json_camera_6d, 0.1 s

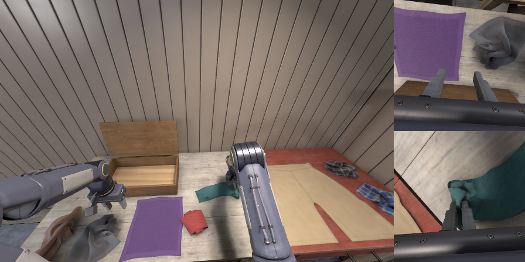R 253 359 813, 23 87 43, -83 -5 56, 8. L -339 318 555, 1 83 56, -100 5 -6, 51. Base. Camera 796, 0 -83 -56
{"right": {"position": [0.253, 0.359, 0.813], "rotation": [-0.513, 0.482, -0.711, -0.827, -0.054, 0.560], "gripper": 0.008}, "left": {"position": [-0.339, 0.318, 0.555], "rotation": [0.073, 0.562, -0.824, -0.997, 0.045, -0.057], "gripper": 0.051}, "base": [0.000, 0.000, 0.000]}

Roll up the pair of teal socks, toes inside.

{"right": {"position": [0.248, 0.356, 0.812], "rotation": [-0.513, 0.484, -0.709, -0.802, 0.025, 0.597], "gripper": 0.004}, "left": {"position": [-0.339, 0.318, 0.555], "rotation": [0.073, 0.562, -0.824, -0.997, 0.045, -0.057], "gripper": 0.051}, "base": [0.000, 0.000, 0.000]}
